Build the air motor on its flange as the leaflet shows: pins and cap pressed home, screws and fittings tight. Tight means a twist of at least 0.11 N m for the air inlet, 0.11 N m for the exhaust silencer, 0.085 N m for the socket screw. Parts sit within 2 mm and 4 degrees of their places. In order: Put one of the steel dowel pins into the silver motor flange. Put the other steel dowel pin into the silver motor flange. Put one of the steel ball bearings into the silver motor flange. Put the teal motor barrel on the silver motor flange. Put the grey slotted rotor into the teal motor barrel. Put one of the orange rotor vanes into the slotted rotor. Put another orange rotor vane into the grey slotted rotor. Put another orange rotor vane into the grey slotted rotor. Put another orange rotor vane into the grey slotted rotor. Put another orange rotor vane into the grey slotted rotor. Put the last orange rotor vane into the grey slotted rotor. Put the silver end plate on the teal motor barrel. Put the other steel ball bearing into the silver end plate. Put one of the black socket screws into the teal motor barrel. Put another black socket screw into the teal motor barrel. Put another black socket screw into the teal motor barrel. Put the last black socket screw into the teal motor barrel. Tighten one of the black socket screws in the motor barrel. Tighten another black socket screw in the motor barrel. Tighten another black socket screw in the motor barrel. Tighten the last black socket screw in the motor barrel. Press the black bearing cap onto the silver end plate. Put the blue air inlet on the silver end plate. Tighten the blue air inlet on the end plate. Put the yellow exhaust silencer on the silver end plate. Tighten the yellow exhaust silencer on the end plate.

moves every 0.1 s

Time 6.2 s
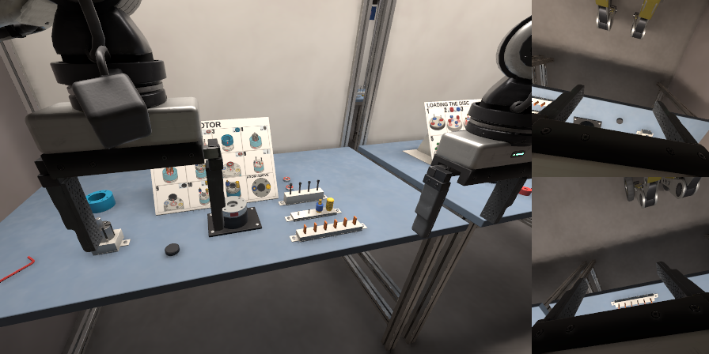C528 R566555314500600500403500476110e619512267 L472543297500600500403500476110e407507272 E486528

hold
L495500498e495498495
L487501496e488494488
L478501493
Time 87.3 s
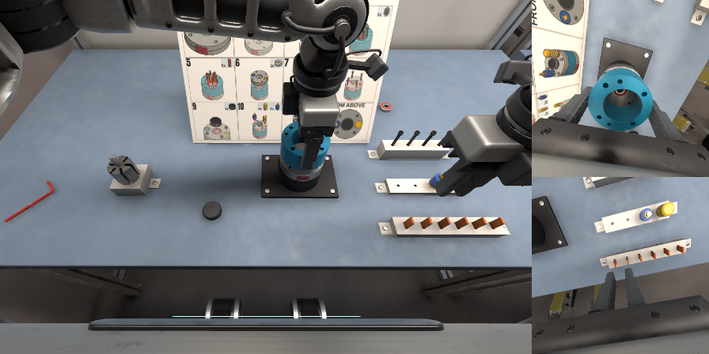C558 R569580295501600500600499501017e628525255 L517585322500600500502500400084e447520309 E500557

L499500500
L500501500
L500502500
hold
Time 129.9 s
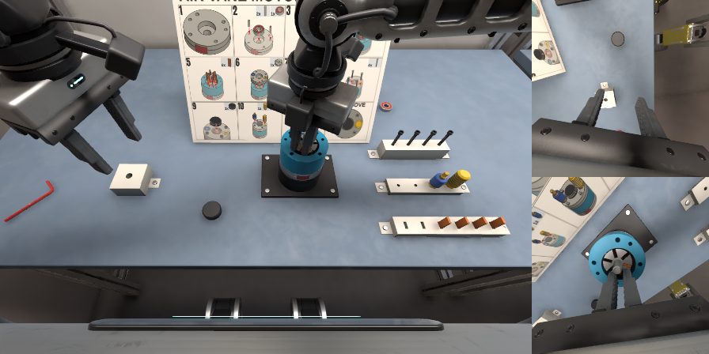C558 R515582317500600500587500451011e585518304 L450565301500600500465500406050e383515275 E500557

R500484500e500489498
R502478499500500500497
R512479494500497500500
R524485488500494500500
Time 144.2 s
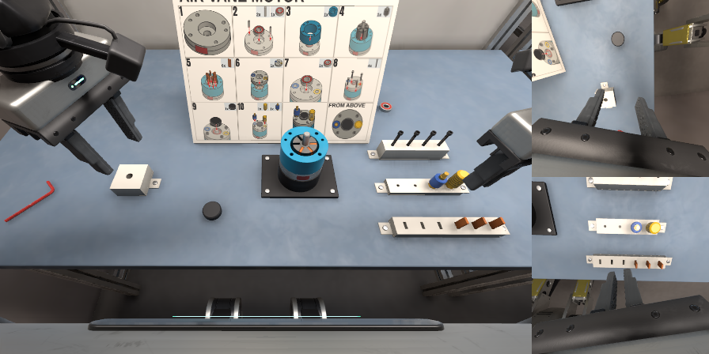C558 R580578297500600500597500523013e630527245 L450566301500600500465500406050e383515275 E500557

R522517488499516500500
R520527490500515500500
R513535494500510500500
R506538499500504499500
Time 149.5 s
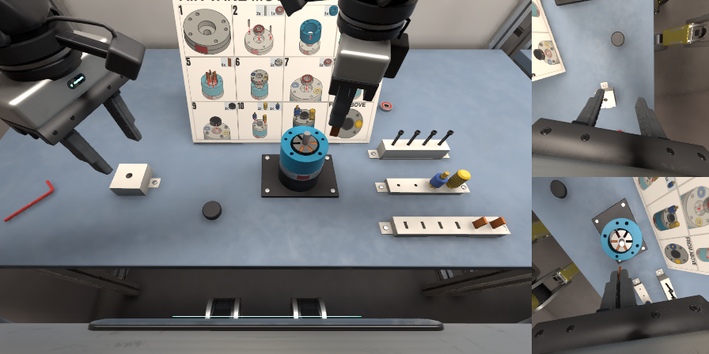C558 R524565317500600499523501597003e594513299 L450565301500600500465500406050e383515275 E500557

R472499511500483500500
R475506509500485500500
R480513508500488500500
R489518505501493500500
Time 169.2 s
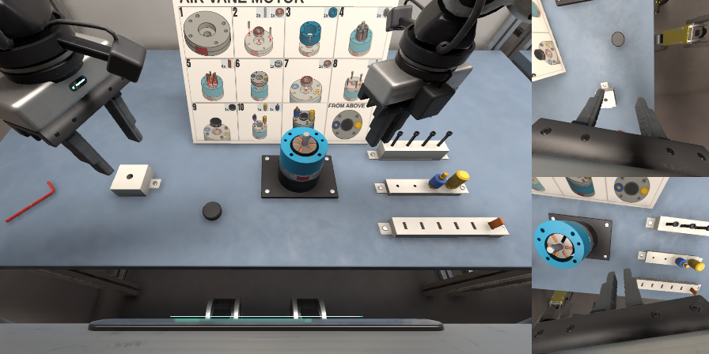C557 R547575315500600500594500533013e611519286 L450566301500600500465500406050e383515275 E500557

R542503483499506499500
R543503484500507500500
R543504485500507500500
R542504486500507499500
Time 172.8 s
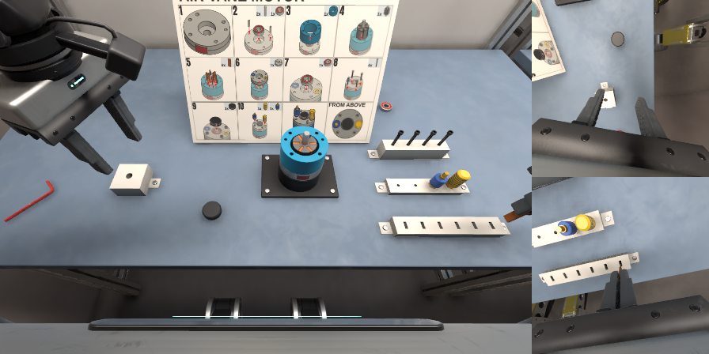C558 R605589293500600500600500500003e630530226 L450565301500600500465500406050e383515275 E500557

R492460504500501500500
R483465508500503500500
R475472512499504500500
R468481514499506500500
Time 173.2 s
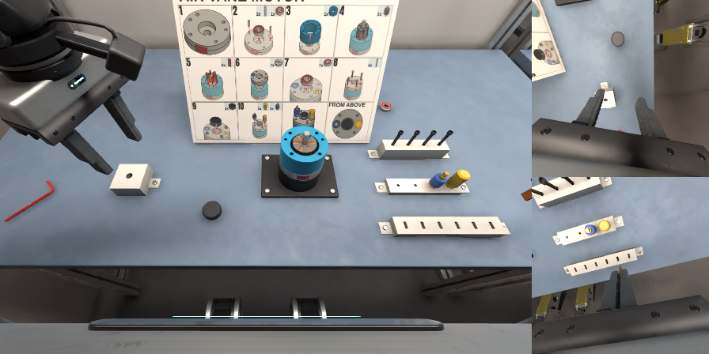C557 R598574296500600500600500497003e631529233 L450565301500600500465500406050e383515275 E500557

R463488514500507500500
R461492513500507500500
R461495513500507500500
R459499514500507501500e491489541
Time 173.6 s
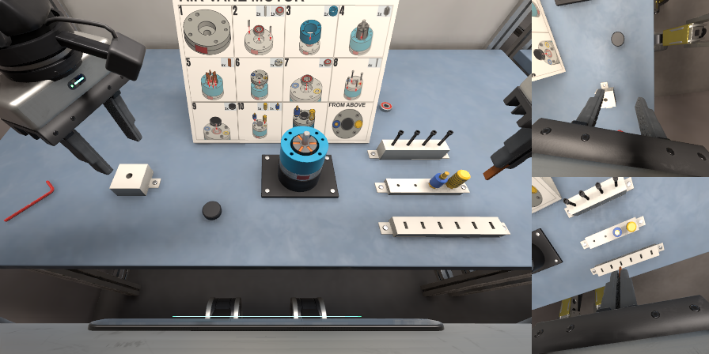C558 R581570302500600500599500486003e629525250 L450565301500600500465500406050e383515275 E500557

R458501515500507501500
R460499517500507500500
R462499518500507500500
R463498517501507501500
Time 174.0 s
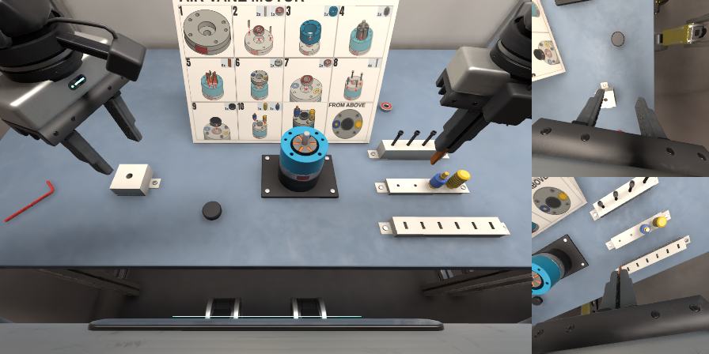C558 R564570309500600499597499475003e623521269 L450565301500600500465500406050e383515275 E500557

R463498515501508501500e478489535
R461497514500508500500
R460497514500507500500
R460498515500506500500
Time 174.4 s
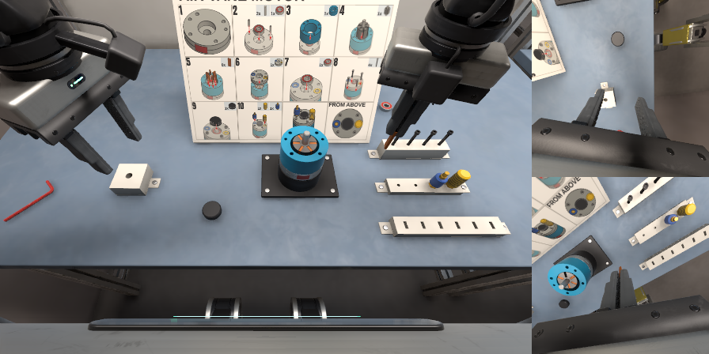C558 R547568316500600499593500464003e611516285 L450565301500600500465500406050e383515275 E500557

R461499516500507500500
R461499517501507501500
R462500517501507501500
R465501515500507500500
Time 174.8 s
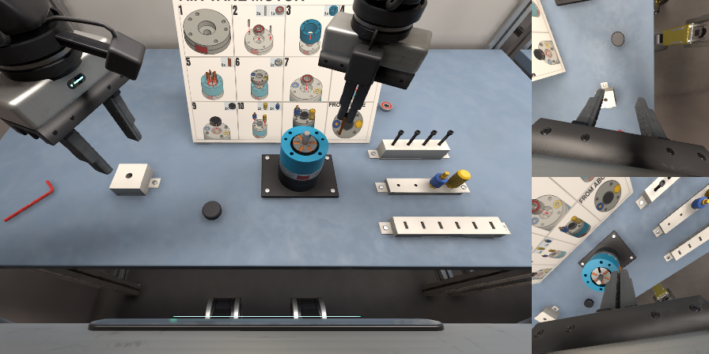C558 R529568323500600500589500455003e597515297 L450565301500600500465500406050e383515275 E500557

R469503513500506500500
R480511508e482500510
R492517503
R499514501
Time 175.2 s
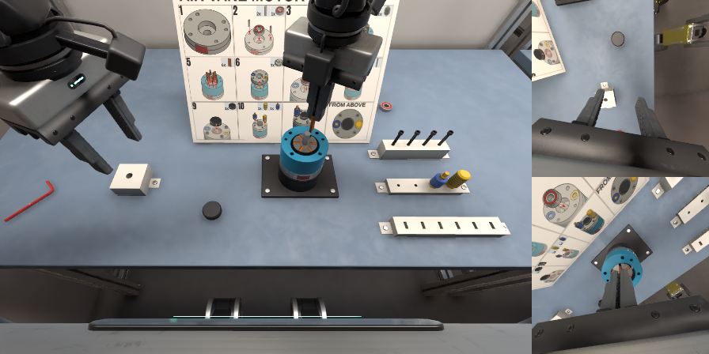C558 R520572326500600499586500450003e588515302 L450565301500600500465500406050e383515275 E500557

R500509500
R500505500
hold
hold
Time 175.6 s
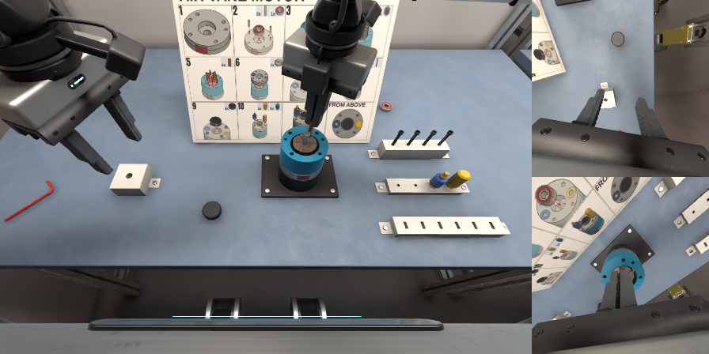C558 R520575326500600500587500450003e588516303 L450565301500600500465500406050e383515275 E500557

R500499500500501500500
hold
hold
hold
R499500499
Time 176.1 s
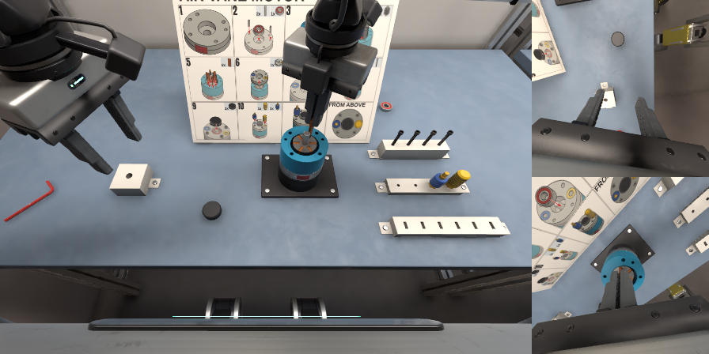C558 R520575326500600500586500449003e588516303 L450565301500600500465500406050e383515275 E500557

hold
R500501500
hold
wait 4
R500501500
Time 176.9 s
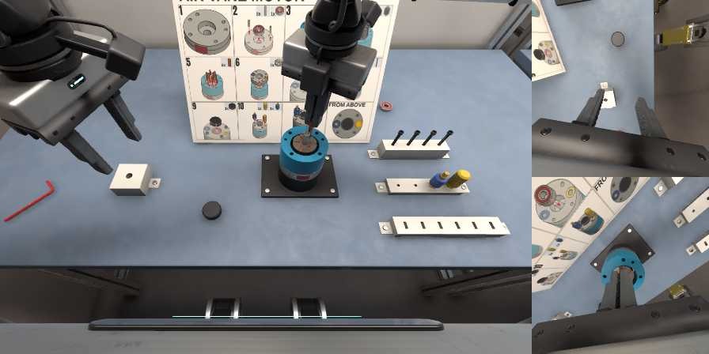C558 R520575326500600500586500449003e588516303 L450565301500600500465500406050e383515275 E500557

hold
R500501500
R500501500
R500502500
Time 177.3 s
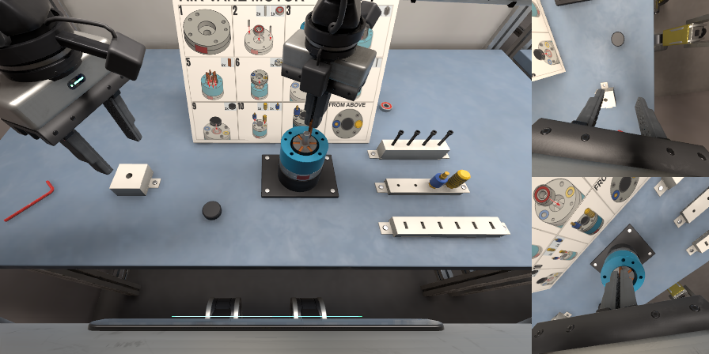C558 R520575326500600500586500449003e588517303 L450565301500600500465500406050e383515275 E500557

hold
R500501500
R499502501
R499504501
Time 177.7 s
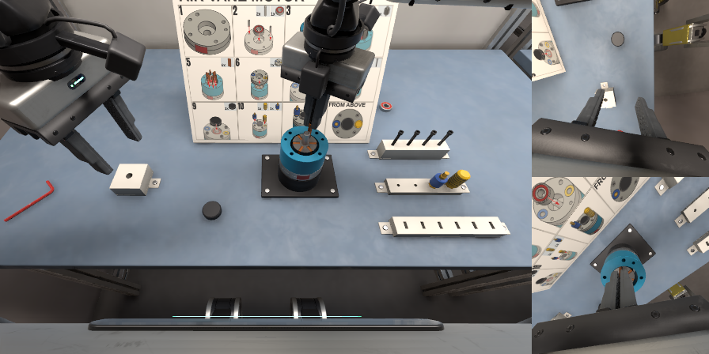C557 R520576326500600499586500449003e588517303 L450565301500600500465500406050e383515275 E500557

R499505500
R500499500
hold
hold
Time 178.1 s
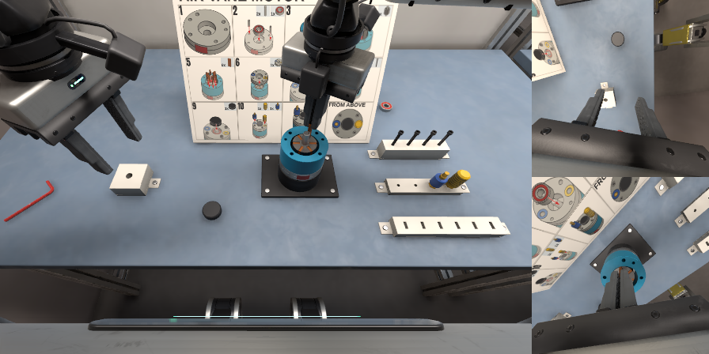C558 R520576326500600500586500449003e588517303 L450565301500600500465500406050e383515275 E500557

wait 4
R500501500
hold
hold
R500501500
hold
R500501500
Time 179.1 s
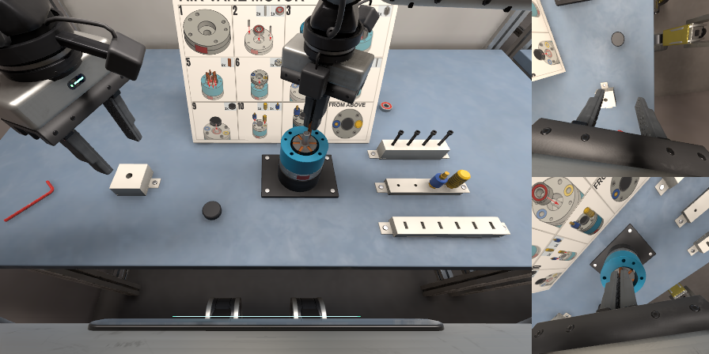C558 R520576326500600500586500449003e588517303 L450565301500600500465500406050e383515275 E500557

R500502500
hold
R500502500
R500502500
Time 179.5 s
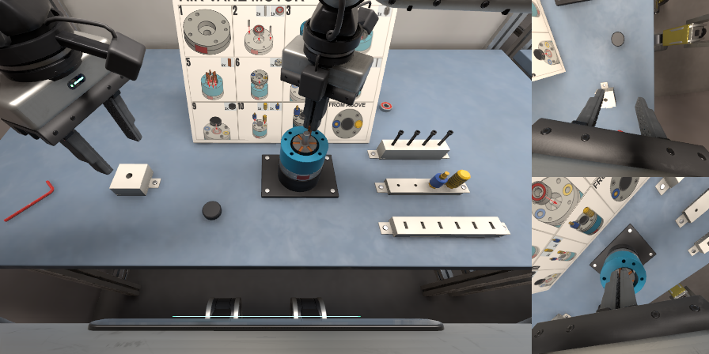C558 R520577326500600500586500449003e588518303 L450565301500600500465500406050e383515275 E500557

R500504500
R500505500
R500505500
R500505500
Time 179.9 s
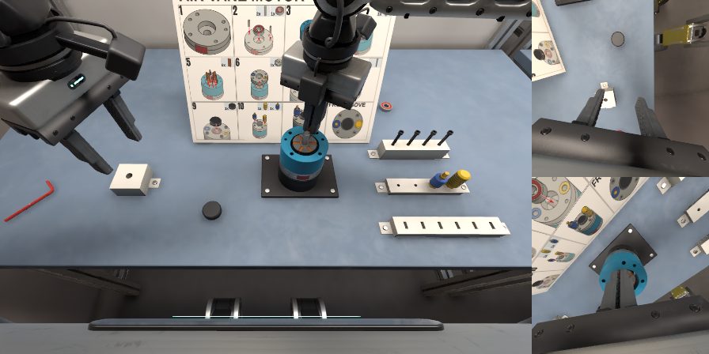C558 R520579326500600499586500449003e588519303 L450565301500600500465500406050e383515275 E500557

R500505500
R500505500
R500504500
R500504500
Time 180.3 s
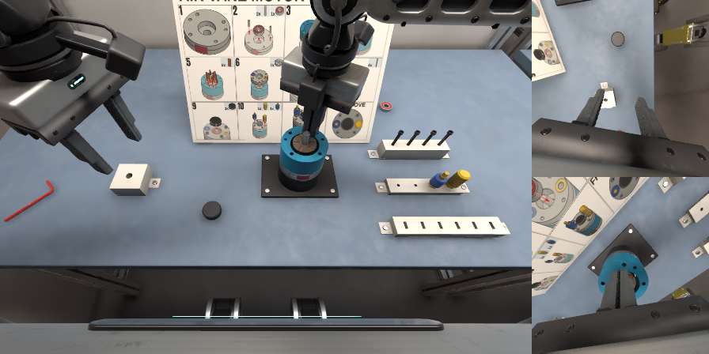C558 R520581326500600500586500449003e588520303 L450565301500600500465500406050e383515275 E500557

R500504500
R500504500
hold
hold
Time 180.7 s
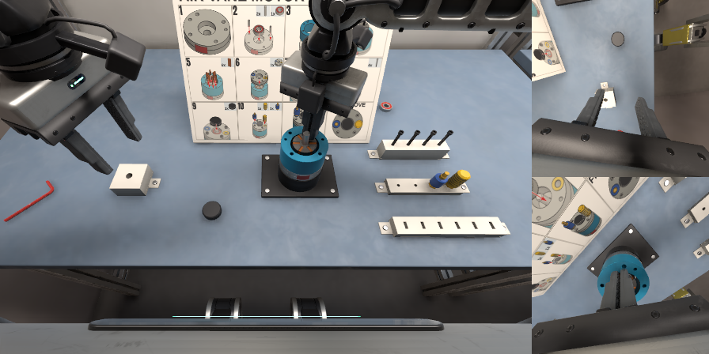C558 R520583326500600500586500449003e588520303 L450565301500600500465500406050e383515275 E500557

R500500500500500500514
R500500500500500500508
hold
hold
hold
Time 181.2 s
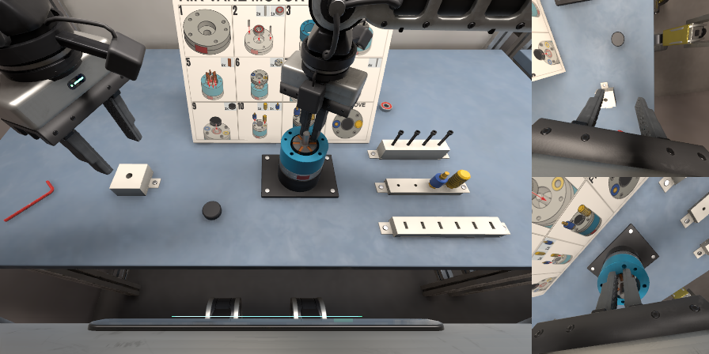C558 R520583326500600500586500449011e588520303 L450565301500600500465500406050e383515275 E500557

R500497500
R500494500
R499488499500500500504
R499481498500500500505
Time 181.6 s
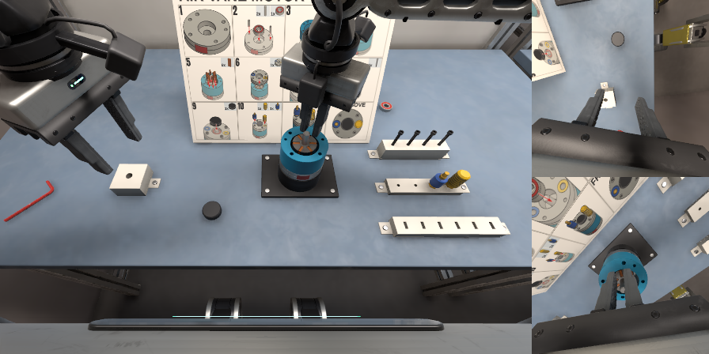C558 R519579326500600499586500449016e588519303 L450565301500600500465500406050e383515275 E500557

R503474498501499500500
R509469497501499500510
R520472492500499500500
R531480486500498500510
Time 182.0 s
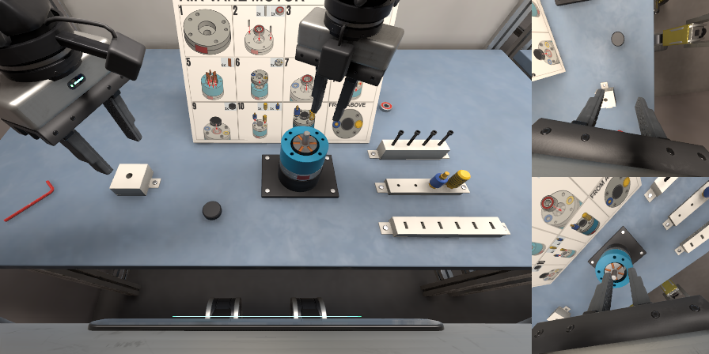C558 R526567323500600501587500451036e592514300 L450565301500600500465500406050e383515275 E500557

R538488483500497500500
R541491482500497500509
R540493482499497500500
R538494481499497500510
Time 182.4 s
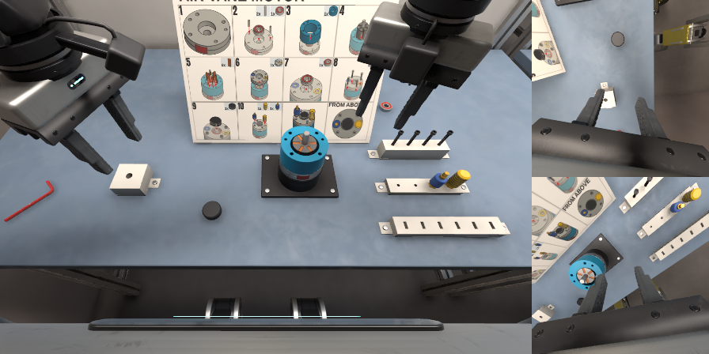C558 R543563315499600501589501455055e608514288 L450565301500600500465500406050e383515275 E500557

R537493481
R536491481500498499510
R536490480499497499500e524502464
R537489480499497500509
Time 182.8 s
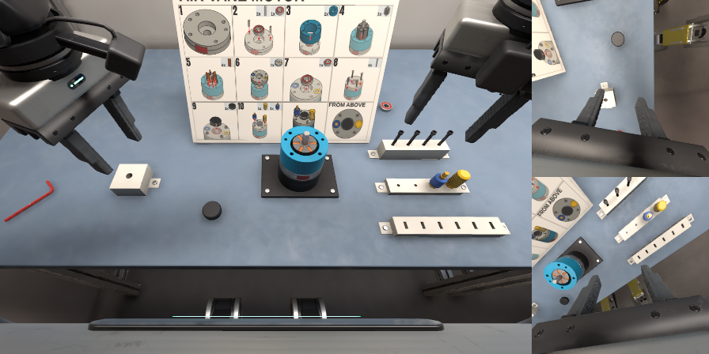C558 R560559307499600500591501458074e620516273 L450565301500600500465500406050e383515275 E500557

R537490480500497500500
R537492480500497499510
R537492480499497499500
R538492481499497500509
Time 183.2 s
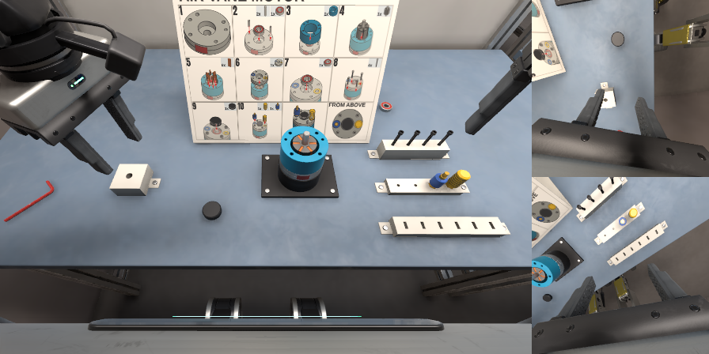C558 R576555298499600500593501463093e628521255 L450565301500600500465500406050e383515275 E500557

R537492482500497500500
R536493482500498499505
R532494485500498499500
R525494489500498500500
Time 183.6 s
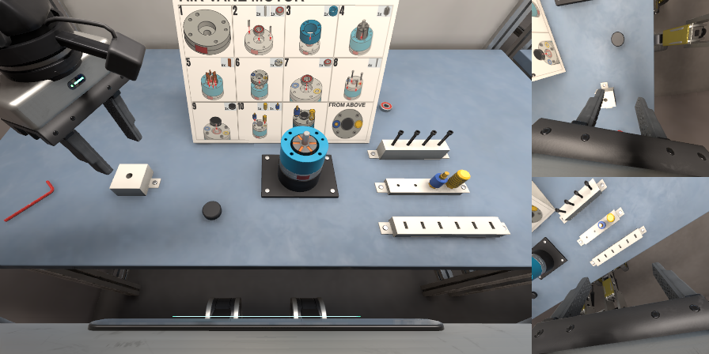C558 R591552291499600501594501466098e631526239 L450565301500600500465500406050e383515275 E500557

R517495492
R511497495
R506498498
R502499500499500499505
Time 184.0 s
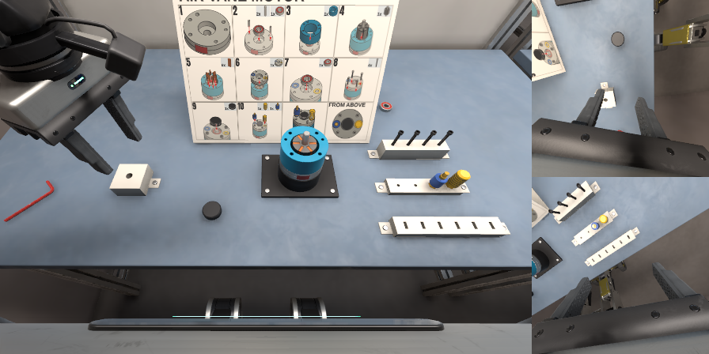C558 R595550289499600501594501467098e631528235 L450565301500600500465500406050e383515275 E500557

hold
R500500500500500500497
hold
hold
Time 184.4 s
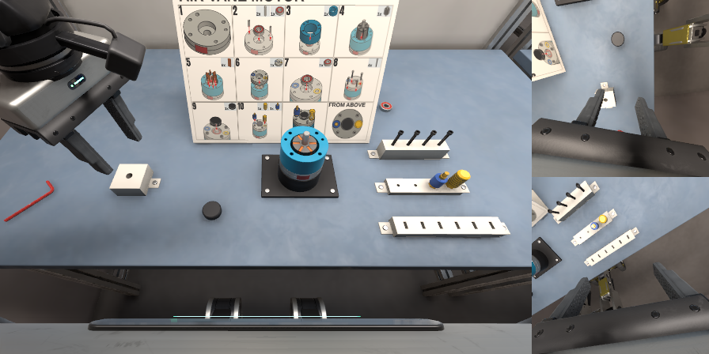C558 R595550289500600500594501467100e631528235 L450565301500600500465500406050e383515275 E500557

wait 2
B500500504
B499500510
B499500517
B499500524
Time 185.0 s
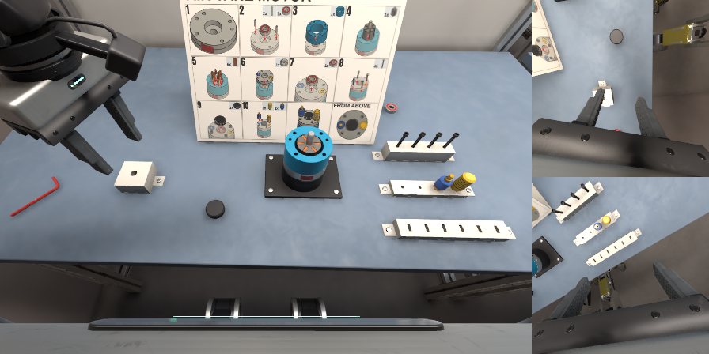C558 R595550290500600500595501467100e630528236 L449565301500600500466500406050e383515274 E500557

R499500501 B498500531
B498500537
L499500499 B498500543
B497500549
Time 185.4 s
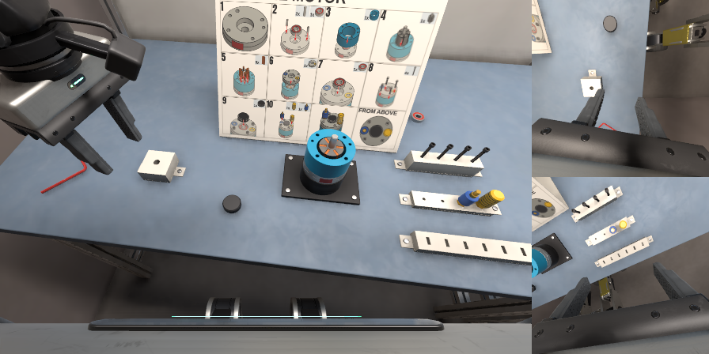C557 R592545288500600500594500467100e628522234 L447560298500600500465500406050e380510271 E500557

R500500500500499500500 B497500554
R500500500 B497500559
B497500564
B496499568
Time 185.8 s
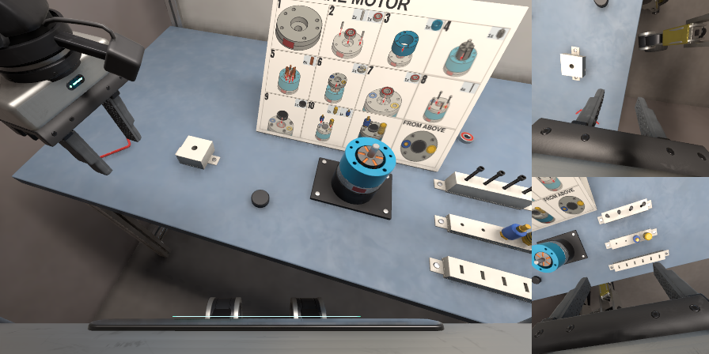C557 R594549293500600500595500469100e630526239 L448564302500600500466500406050e382514275 E500557

B496499572
B496500575
R499500500 B496500578
L499500500 B495500580
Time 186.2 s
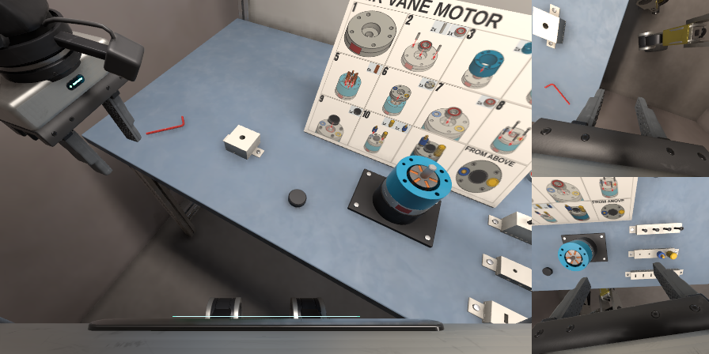C558 R592551289500600500595500470100e629528236 L447566296500600500468500405050e380515268 E500557

R500500500 B495500581
B495500582
B496499584
B496499584
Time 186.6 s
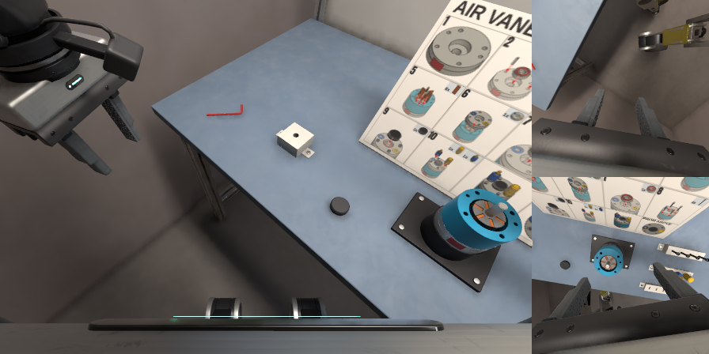C558 R588548288500600500595500468100e624525233 L443563298500600500465500406050e376513272 E500557

B495500583
B495500581
B496500579
B496499577
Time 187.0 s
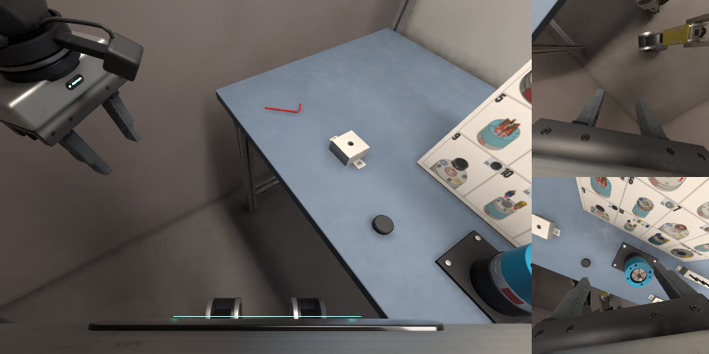C558 R594548290500600500595500468100e630526236 L448563300500600500465500406050e382513273 E500557

B496499575
B496500572
B496500568
B496500563
